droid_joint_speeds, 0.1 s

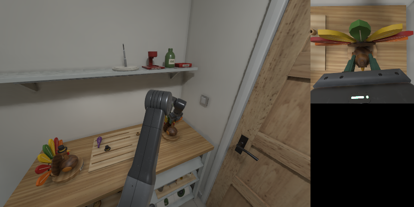R joints 42 50 53 17 61 -54, 576 -469 1029, 38 1 -92, 9 -100 3, 38. Torso joints 494. Base. Camera -83 -37 1569, 84 -34 -42, -37 -93 0

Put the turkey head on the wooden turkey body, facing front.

[0.00, 0.02, 0.03, 0.01, -0.06, -0.02, 0.71, 0.000, 0.000, 0.000, 0.00]
